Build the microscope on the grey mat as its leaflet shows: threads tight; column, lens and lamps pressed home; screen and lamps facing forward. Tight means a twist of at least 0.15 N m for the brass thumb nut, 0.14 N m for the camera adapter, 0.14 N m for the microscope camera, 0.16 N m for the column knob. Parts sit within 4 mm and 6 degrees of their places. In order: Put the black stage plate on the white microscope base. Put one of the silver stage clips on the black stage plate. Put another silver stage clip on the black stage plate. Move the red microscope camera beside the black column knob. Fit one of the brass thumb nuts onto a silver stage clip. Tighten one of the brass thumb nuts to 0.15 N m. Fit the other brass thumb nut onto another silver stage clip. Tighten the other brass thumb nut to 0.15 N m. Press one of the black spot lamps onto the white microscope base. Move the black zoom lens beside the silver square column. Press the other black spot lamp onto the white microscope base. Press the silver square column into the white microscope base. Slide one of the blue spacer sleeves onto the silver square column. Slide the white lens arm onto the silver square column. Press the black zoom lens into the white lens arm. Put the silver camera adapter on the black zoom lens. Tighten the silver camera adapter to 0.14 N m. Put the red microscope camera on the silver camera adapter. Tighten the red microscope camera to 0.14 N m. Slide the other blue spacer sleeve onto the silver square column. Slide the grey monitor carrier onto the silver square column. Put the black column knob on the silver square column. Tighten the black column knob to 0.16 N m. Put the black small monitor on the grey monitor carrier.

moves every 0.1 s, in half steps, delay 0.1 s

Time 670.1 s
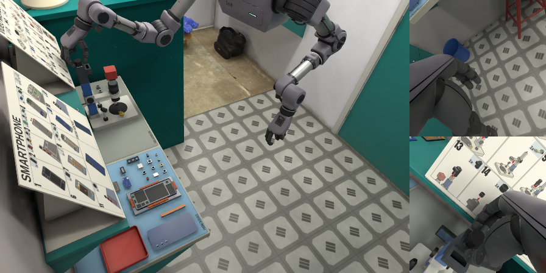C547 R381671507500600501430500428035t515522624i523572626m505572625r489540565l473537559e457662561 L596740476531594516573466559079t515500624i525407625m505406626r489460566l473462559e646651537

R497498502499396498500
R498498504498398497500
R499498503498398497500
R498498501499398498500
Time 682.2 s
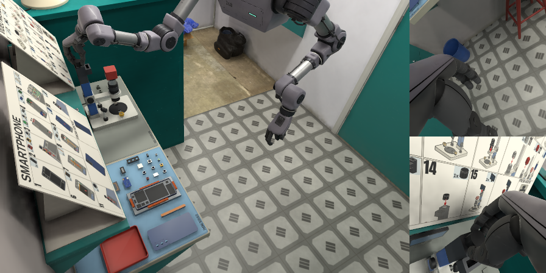C547 R381671506499600500407500537024t512528624i522566626m505567626r488543556l472541551e466658537 L596740476531594516573466559079t515500624i525407625m505406626r489460566l473462559e646651538

Rt500497500i500502500m500502500
R500498500t501493499i501506499m500506499r500499503l500499502
R500494500t502491500i501510499m500510499r500498506l501498505
R500482500m500507499r500497507l501497505
R500472500t502496500i500504500m500503500r500498506l500498506
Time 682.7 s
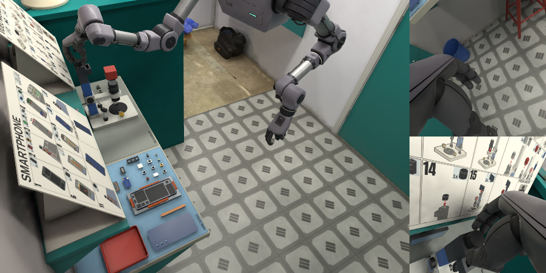C547 R381669506500600500407500537041t513520624i523575625m505576625r489541561l473538555e465657537 L596740476531594516573466559079t515500624i525407625m505406626r489460566l473462559e646651537

R498464501t501498500r500499504
R498464501r500500503l500500503
R500478500
Ri500499500
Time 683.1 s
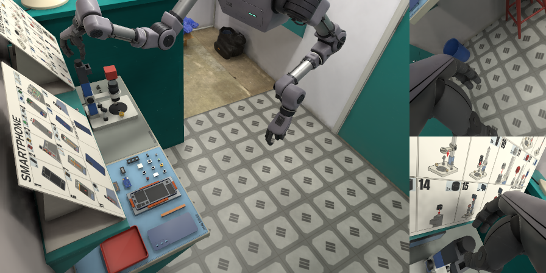C547 R380662506499600500407500537043t514518624i523576625m505576625r489540565l473538559e463655535 L596740476531594516573466559079t515500624i525407625m505406626r489460566l473462559e646651538

hold
hold
R519490494502496499500t501501500m500499500
R540486486503490498500t501500500
R563506478506486494500t501507500i500497500m500497500
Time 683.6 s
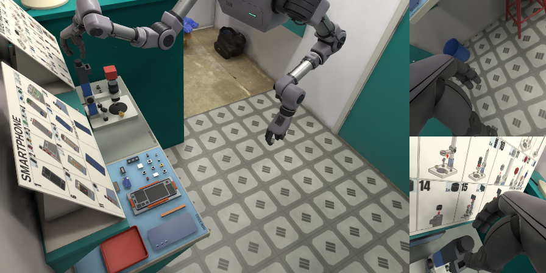C547 R383661505500600501406500534042t515518624i523575625m505575625r489540566l473538559e466656534 L596740476531594516573466559079t515500624i525407625m505406626r489460566l473462559e646651538

R582534474508480491500t500501500i500500501m500499500
R583558471510478485500
R571572471509478483500t500508498i500496499m500495499r500500499l500500499
R553582472508480482500t500500501i500497499m500499500r500500501l500500501
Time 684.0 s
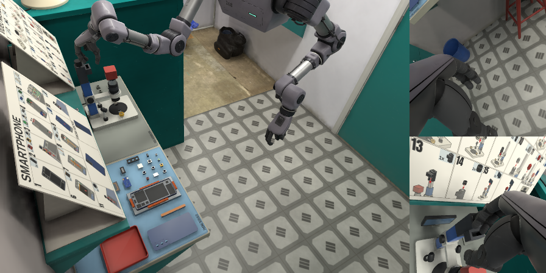C547 R400669500507599507402506521039t515520624i523575626m505574625r489540566l473538559e479662530 L596740476532594516573466559079t515500624i525407625m505406626r489460566l473462559e646651538

R546592471506480478500t500502500i500497499m500499500r500500501l500500501
R538596469506480478500t500497501i500501501m500501501r500500501l500500501
R536596470509482479500
R539596471511484480500
